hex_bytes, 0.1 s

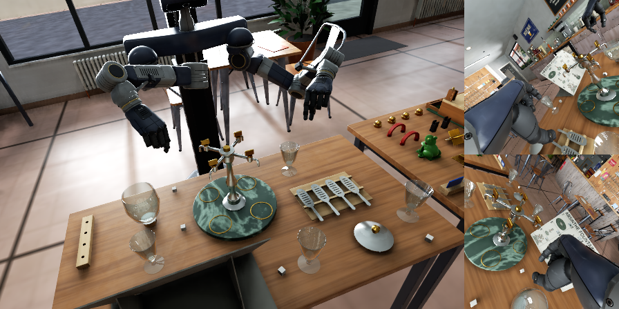R -264 472 686, 1 100 -1, 78 -1 -63, 13, tips 15 27 124, 15 67 126, 6 43 74, -10 40 66, -21 39 59. L 205 484 807, -23 86 -45, 40 50 77, 48, tips 15 -4 124, 15 -89 125, 6 -43 74, -10 -40 66, -21 -39 59. Base. Camera 765, -6 61 79, 99 10 0

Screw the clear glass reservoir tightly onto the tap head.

7A17BD8577FE802744DD7800800800800800800800800800800800800800800800800800800800800800818800800800800800800800800800800800800800800800800800800
